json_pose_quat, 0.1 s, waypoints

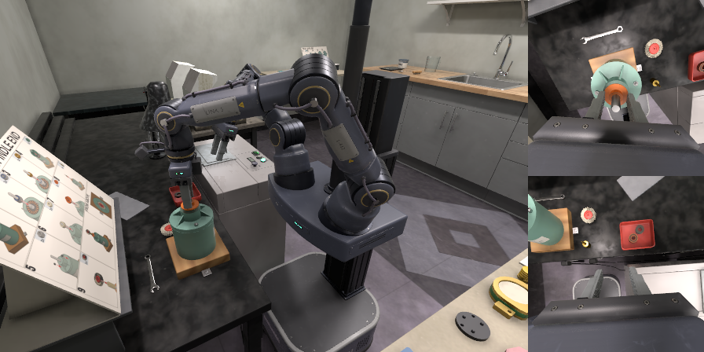R 335 -241 953, 38 0 -93, 0 -100 0, 48. L 501 -2 958, 0 0 -100, -34 -94 0, 39. Base. Camera 609 622 1366, -41 -77 -49, -88 48 0
{"right": {"position": [0.335, -0.241, 0.953], "rotation": [0.001, -0.982, 0.002, -0.191], "gripper": 0.048}, "left": {"position": [0.501, -0.002, 0.958], "rotation": [0.001, -0.985, 0.175, 0.000], "gripper": 0.039}, "base": [0.000, 0.000, 0.000]}

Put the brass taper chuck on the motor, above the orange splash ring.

{"right": {"rotation": [0.000, -0.981, 0.003, -0.195]}, "left": {"position": [0.497, -0.001, 0.991], "rotation": [0.001, -0.984, 0.176, -0.001]}, "base": [0.000, -0.001, 0.000]}
